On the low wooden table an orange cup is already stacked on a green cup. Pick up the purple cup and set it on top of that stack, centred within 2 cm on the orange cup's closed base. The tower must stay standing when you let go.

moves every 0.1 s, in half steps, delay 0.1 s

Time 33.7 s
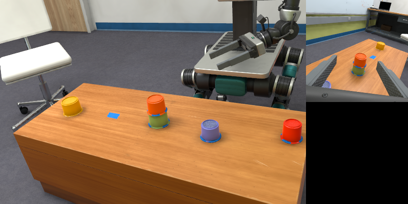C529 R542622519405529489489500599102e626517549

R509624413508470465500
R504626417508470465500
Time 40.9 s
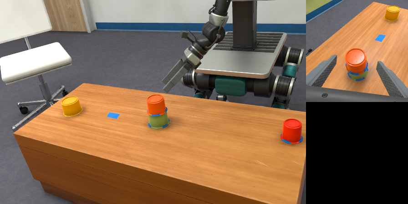C529 R493642527426566487500519598102e579514546

R582510510481534474500
R582512510483536475500
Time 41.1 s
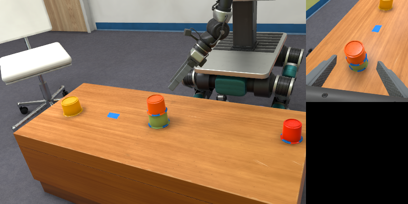C529 R500643528430571490511526596102e580510547

R582514506483536475500
R581516507484536477500
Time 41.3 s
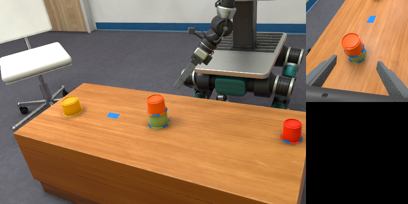C529 R507644529435575493523529593102e581507547

R581516507484536477500
R581518507485538479500
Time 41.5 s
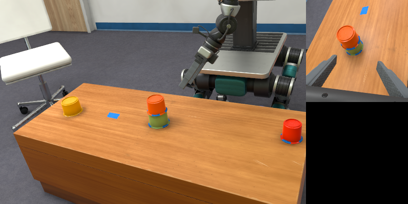C529 R514645530439579495535532588102e581505548

R582518506486538477500
R582520506488540478500
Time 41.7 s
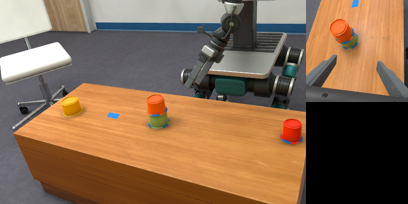C529 R521646530444583498547534582102e582503549

R581520504488540478500
R581520504490540479500
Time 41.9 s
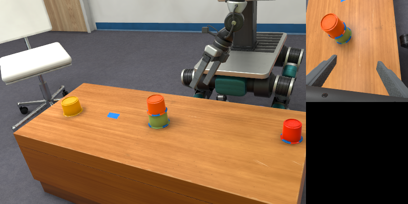C529 R528648531450586501558533574102e581502549

R581522504490540479500
R581524504491542480500
